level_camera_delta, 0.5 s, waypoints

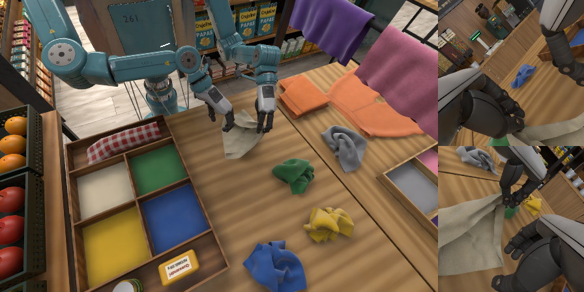R 24 516 420, 2 100 -1, 79 -2 -61, 38, tips 15 20 125, 21 73 126, 4 73 125. L 157 506 388, 3 94 -35, -7 35 93, 0, tips 15 -39 125, 23 -49 125, 3 -47 124. Base. Camera 1379, 3 85 53, 100 -4 0

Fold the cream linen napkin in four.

R495500481501505502499t500500500i500500500m500501500 L500501500t502480492i496515493m501504498 B500500500
